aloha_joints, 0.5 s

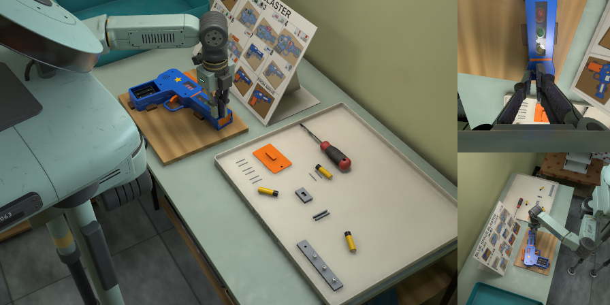R joints -86 108 79 121 69 89 -128, 595 147 76, 0 0 -100, 100 2 0, 8. Torso joints 555. Base. Camera -41 -734 1004, 43 56 -71, 78 -62 -3
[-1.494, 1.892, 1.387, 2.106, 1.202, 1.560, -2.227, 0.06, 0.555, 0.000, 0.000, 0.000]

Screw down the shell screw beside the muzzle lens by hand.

[-1.481, 1.743, 1.305, 2.121, 1.285, 1.702, -1.148, 0.00, 0.555, 0.000, 0.000, 0.000]
